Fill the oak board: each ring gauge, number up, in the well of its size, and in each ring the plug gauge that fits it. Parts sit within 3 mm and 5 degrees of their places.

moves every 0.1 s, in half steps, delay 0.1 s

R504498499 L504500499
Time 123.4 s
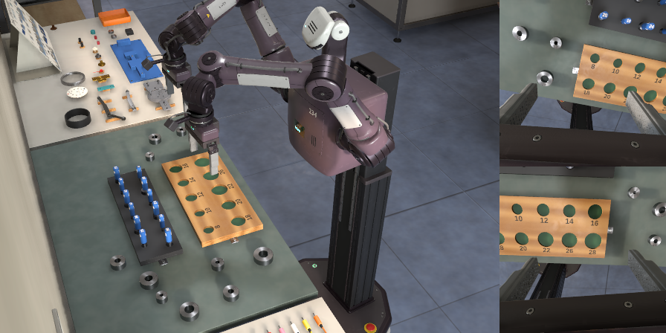C538 R443765669500600500451500587110e494697725 L466761588500600500451500587110e546695584

R504494499 L504496499
R504486499e496488495 L504486499e494490502
R504474499e495474498 L504474501e496476499
R504462499e496464495 L504464501e496466499
R504454501e499458492 L504454499e494462506
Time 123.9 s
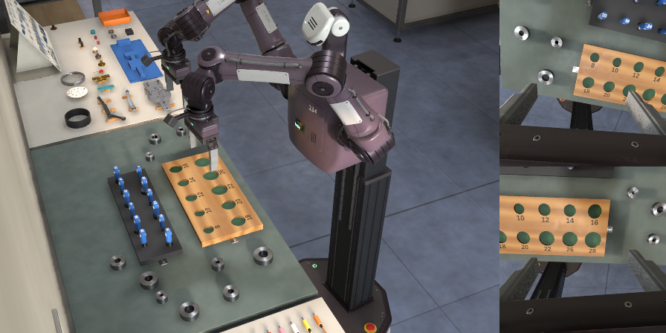C538 R443761669500600500451500587110e494694725 L466757588500600500451500587110e546692585

R504448501e501454491 L504448499e495460510
R504450499e499456492 L504452501e494460508
R502456499e495458493 L504458499e495462504
R502460499e496460495 L504460499e494462502
R504460499e496460495 L504458499e494462502
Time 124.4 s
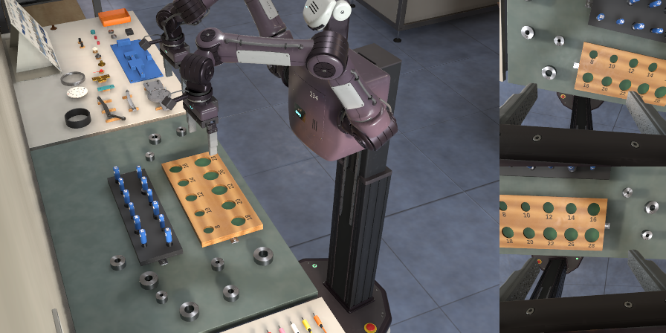C538 R443748669500600500451500587110e495681725 L466744588500600500451500587110e546681586

R504458499e496460495 L504458499e494462502
R504456501e496460495 L504458499e494462502
R504458501e496460495 L504460499e494462502
R504460499e496460495 L504460501e494462500
R504460499e496460495 L504460501e494462500
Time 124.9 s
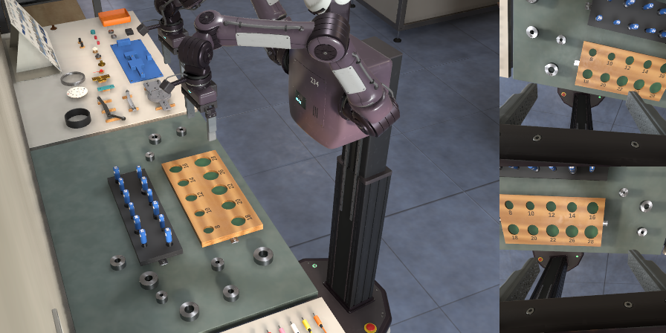C538 R443736669500600500451500587110e495670725 L466732588500600500451500587110e546669586

R504456499e496458495 L504458499e494462502
R504458499e496460495 L504458499e494462502
R504458499e496460495 L504460499e496462501
R504464499e493462498 L506466498e494464496
R504474499e491470499 L506476498e495470491
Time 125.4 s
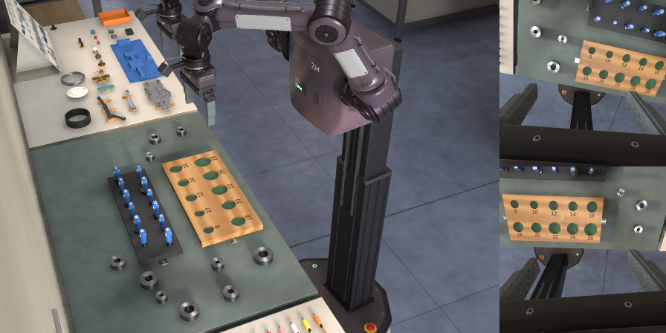C538 R443725669500600500451500587110e495658725 L466721588500600500451500587110e546658586

Re493484498 L504488501e494486496
R504496499
hold
hold
hold
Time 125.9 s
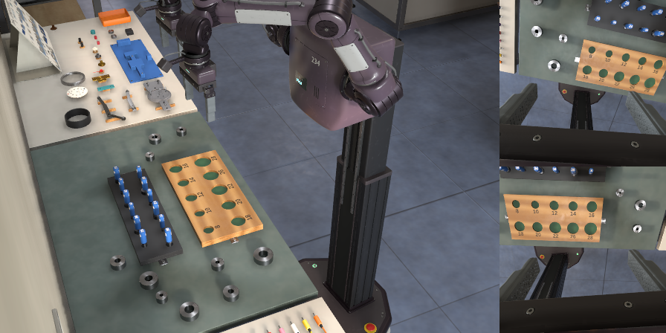C538 R442723669500600500451500587110e494654725 L466719588500600500451500587110e546653584

hold
B501502505
B504506516
B508512531
B512517544
B515522555
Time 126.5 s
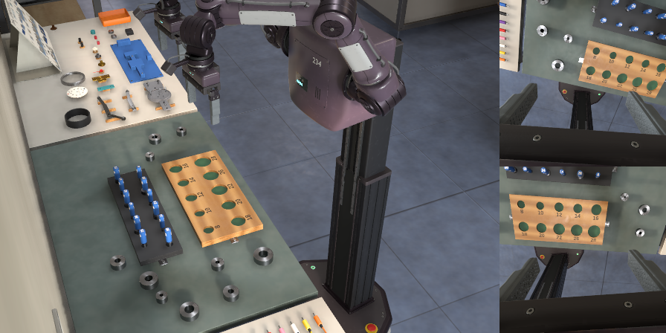C538 R442723661500600499446501584110e491654718 L470719581500600499446501584110e549653580

B516526564
R506498498 B517528568
L508496506 B518528570
B517527568
B515525564
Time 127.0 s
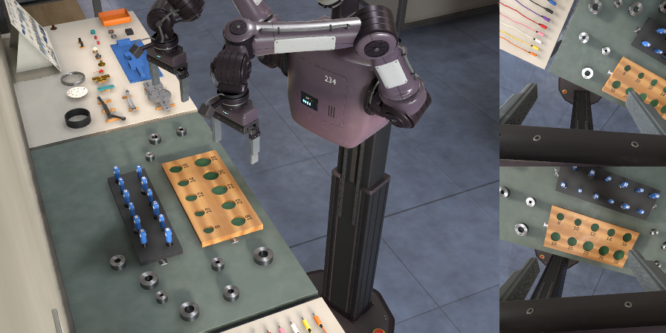C538 R446723610500600500427500569110e479654680 L492719539500600500427500569110e570653560

B513522556
B512518546
B509513533
B505507519
hold
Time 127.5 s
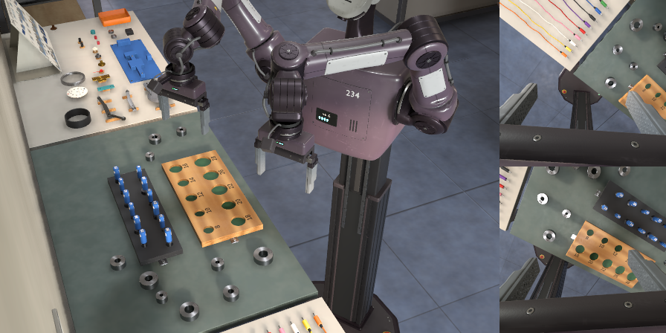C538 R458723573500600501415500553110e476654649 L518719513500600500415500553110e589653549

hold
hold
hold
hold
hold
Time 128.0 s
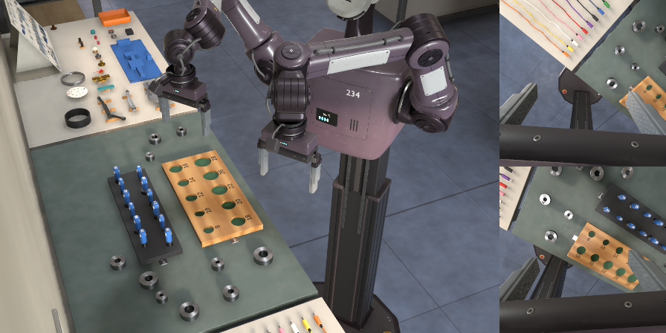C538 R458723573500600500415500552110e476654647 L518719514500600500415500552110e590653549

hold
hold
hold
hold
hold
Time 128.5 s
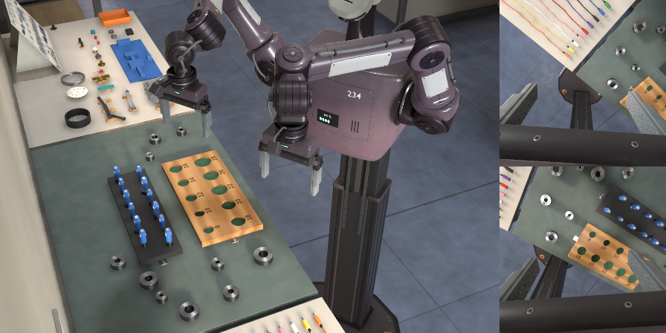C538 R459723572500600500415500552110e476654647 L519719513500600500415500552110e590653548

R500498500
R492494503496502501500
R482490509492504501500 L506500498
R469488515489504500500
R460486520487504500500
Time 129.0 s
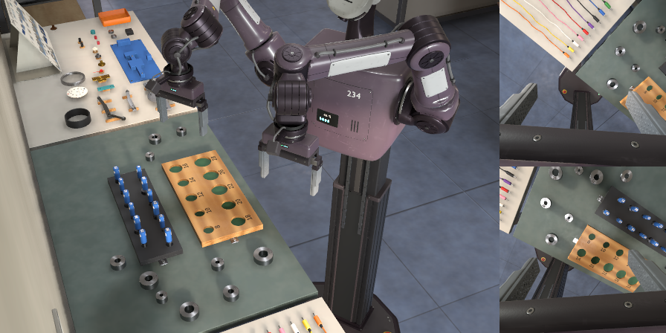C538 R456722573500600497415502553110e476655649 L519719512500600500415500552110e590653548

R452486525485506499500e491514535
R445488530483508500500e490520544
R440490534479508501500e485528548
R437496537478506499500e482536553
R434504540477506500500e480544552
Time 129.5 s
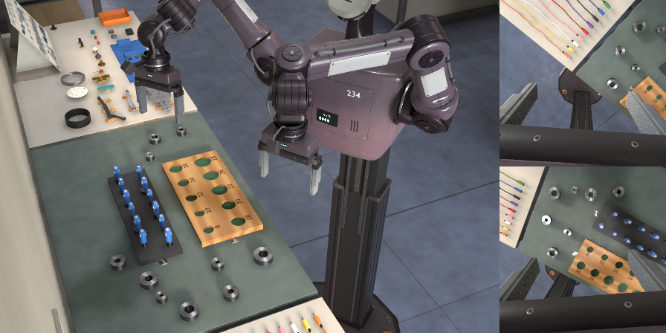C538 R441719580500598481419511557110e472661662 L518719513500600500415500552110e590653548

R432514541476506498500e478554552
R432526541475506496500e475562549
R437542539477504495500
R444558533479504495500
R452572521481502494500
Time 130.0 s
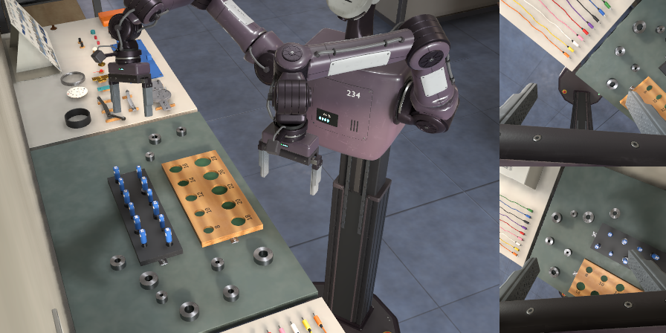C538 R421725591503591459422528556110e466678678 L518719513500600500415500552110e590653548

R462584511483498493500
R475596500487496492500e468586505
R488606489490494491500e466588493
R502612480494490489500e466582482
R515614471496486489500e467574471
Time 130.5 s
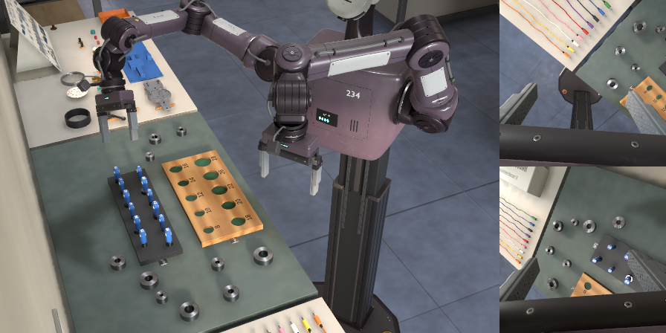C538 R411751593512583445424543549110e458701682 L519719513500600500415500552110e590654548

R527614461499484492500e466570459
R537610453502480493500e470570451
R545602446503476497500e469560443
R552596442504474501500e474550437
R553586441505472502500e476540430
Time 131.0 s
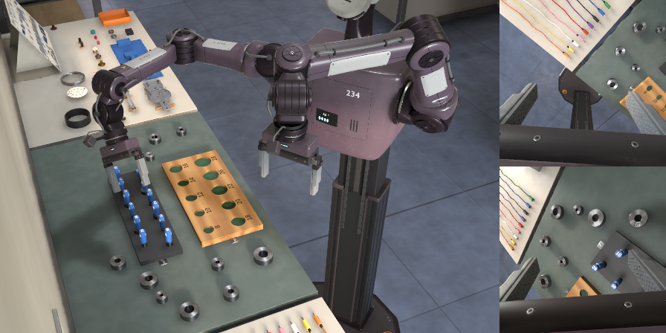C538 R417783581528581449420550535110e450719671 L518719513500600500415500552110e590653548

R553580445508470506500e477532423
R549568447508468510500e481522422
R544558451508466512500e486516418
R536548458510466516500e489504419
R530540464511466519500e491494420
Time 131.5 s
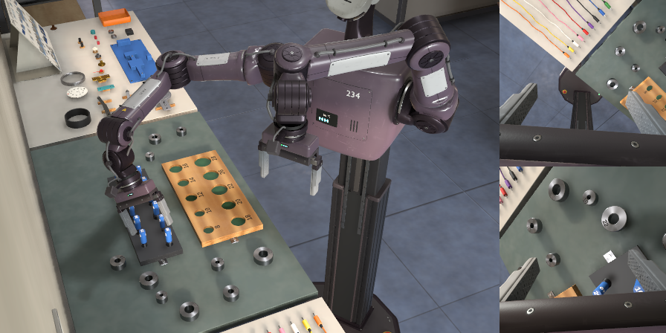C538 R430804565537586465410543512110e445727651 L518719513500600500415500552110e590653548

R518532468510468522500e495490425
R508524474510470522500e498486427
R499516479510470522500e501482430
R491508482510472522500e505478435
R486500484510476522500e506478439
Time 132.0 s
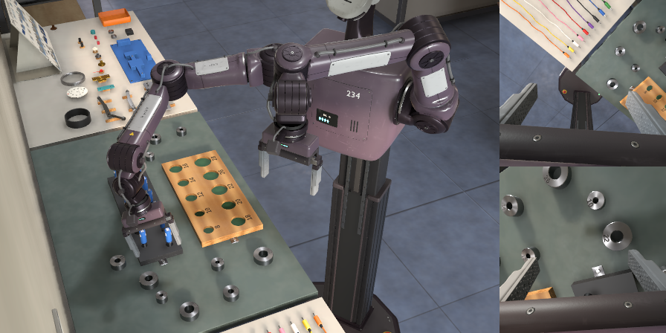C538 R434813556527595484404525485110e444723632 L519719513500600500415500552110e590653548

R483496487508478523500e508476451
R480492490507480521500e508478455
R478490491507484519500e509480459
R480488492506486517500e508480463
R483488495505488515500
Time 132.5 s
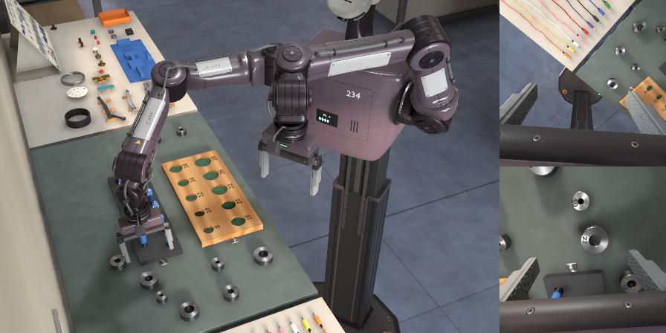C538 R428813552509599496406508467110e445716621 L519719513500600500415500552110e590653548

R486488496504492511500
R491492499505496507500
R496494499502496506500
hold
R503496503500500500500
